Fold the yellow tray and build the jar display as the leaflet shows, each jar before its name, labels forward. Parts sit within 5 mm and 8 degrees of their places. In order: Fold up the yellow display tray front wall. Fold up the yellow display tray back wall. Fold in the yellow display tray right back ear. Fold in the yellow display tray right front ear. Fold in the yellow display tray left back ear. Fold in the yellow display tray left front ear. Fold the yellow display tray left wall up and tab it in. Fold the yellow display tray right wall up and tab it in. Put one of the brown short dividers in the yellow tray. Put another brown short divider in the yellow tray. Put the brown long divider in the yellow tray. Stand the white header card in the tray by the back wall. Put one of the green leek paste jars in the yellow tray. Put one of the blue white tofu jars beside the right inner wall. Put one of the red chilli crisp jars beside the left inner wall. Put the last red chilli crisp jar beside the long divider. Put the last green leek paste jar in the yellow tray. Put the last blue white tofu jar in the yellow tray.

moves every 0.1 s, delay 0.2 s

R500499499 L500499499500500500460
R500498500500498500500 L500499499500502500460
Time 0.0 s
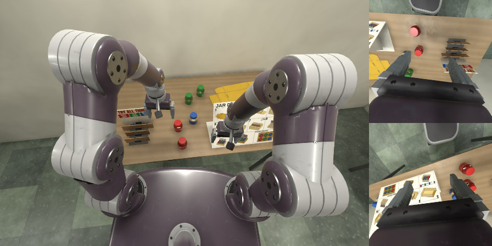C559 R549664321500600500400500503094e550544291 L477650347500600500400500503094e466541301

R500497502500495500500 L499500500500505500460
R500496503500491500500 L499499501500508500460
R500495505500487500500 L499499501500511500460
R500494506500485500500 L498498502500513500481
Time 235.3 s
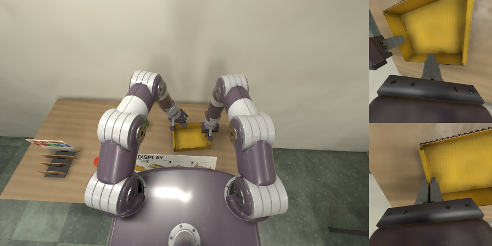C560 R540717354502600501400502492008e541593334 L505704364540592499412538529000e474589334

hold
L501499499
hold
hold
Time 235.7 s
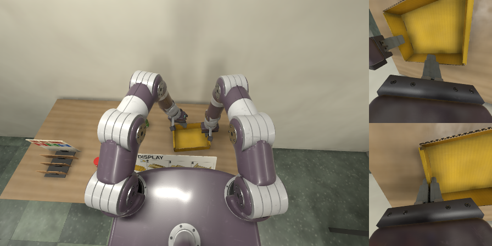C560 R540717354502600501400502492008e541593334 L505704364540592499412538529000e475589334

L500500499
hold
L501499501501502500540
L501497503502506500540
L502496505503510500540
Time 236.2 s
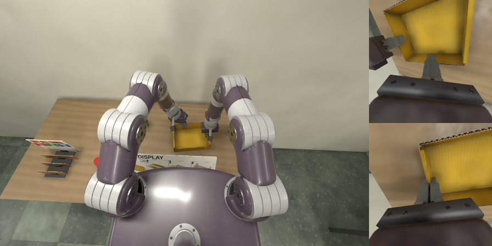C560 R540717354502600501400502492008e541593334 L506704364540592499412538529000e475589334

L503496508504513500540
L504496510505515500540
L505497511505515500518
L507498511505515500500
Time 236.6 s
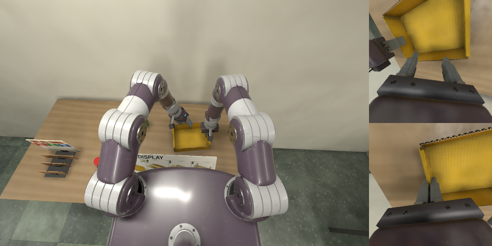C560 R540717354502600501400502492008e541593334 L507703367539592497418536545087e475590334

L508498511506516500500
L508499510506516500500
L508500509505516499500
L509500510505516499500
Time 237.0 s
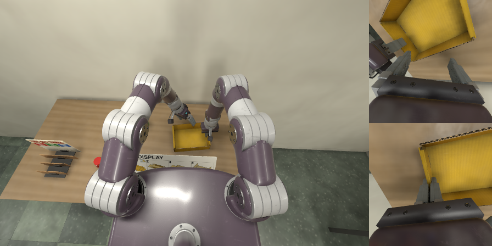C560 R540717354502600501400502492008e541593334 L510702372538592495432532566094e477593335

L511501512505515499500
L513503512505515499500
L514504511506515498500
L516505510506515498500
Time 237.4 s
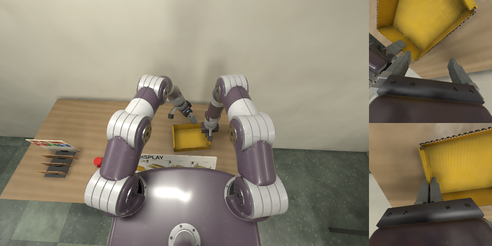C560 R540717354502600501400502492008e541593334 L514703377538592493450527582094e479599337

L518506510505516498500
L521507507504514498500
L524508503504510499500
L526508500503506499500
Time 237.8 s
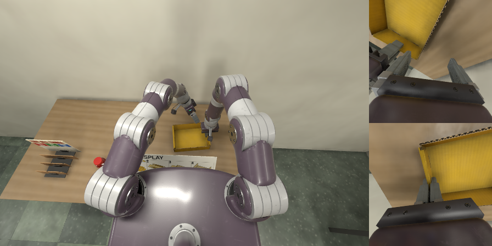C560 R540717354502600501400502492008e541593334 L522705381539592490472522593094e483609337

L527509498
L524510498
L516511498
L508508498
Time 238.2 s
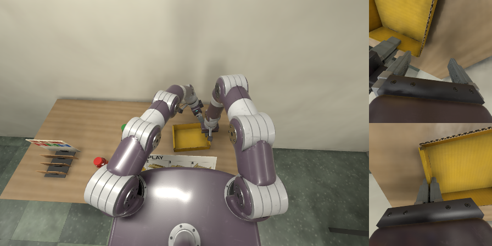C560 R540717354502600501400502492008e541593334 L533709382538592489479520596094e488618335

hold
hold
hold
hold
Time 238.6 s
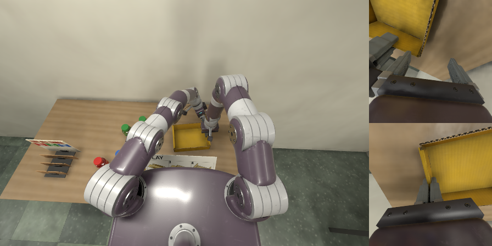C560 R540717354502600501400502492008e541593334 L536712381539592490479520596094e489622334

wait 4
L499501499
L498505499
L497508499
L497511499
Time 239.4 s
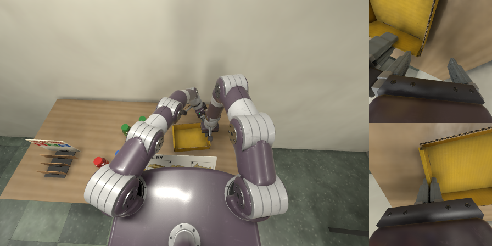C560 R540717354502600501400502492008e541593334 L536713381539592490479519596094e489623334

L496514499
L496515499
hold
L496515499503501503500
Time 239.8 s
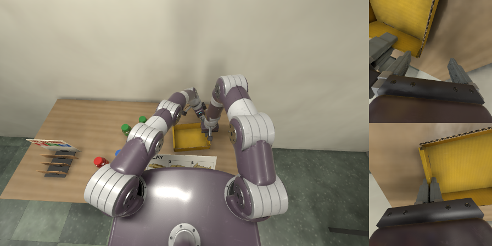C559 R539718355502600501400502492008e541593335 L536714382541590488479522595094e488627335

L496516499
hold
L496517499
hold
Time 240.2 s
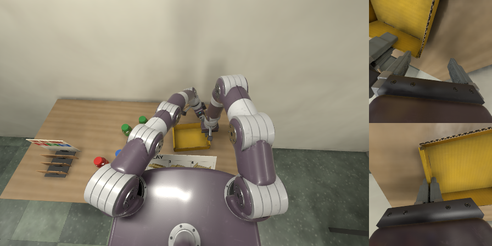C559 R539718355502600501400502492008e541593336 L536714382542590487479523595094e487628335

hold
L496517499
hold
hold
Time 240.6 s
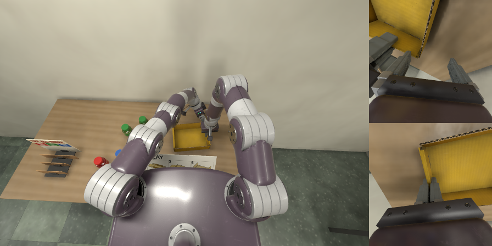C559 R539718355501600501400502492008e541593336 L536714382542590487479524595094e487629335

R500501499500501499509
R500500499
L496517499
R500499499500500500509 L497516499
L497516499
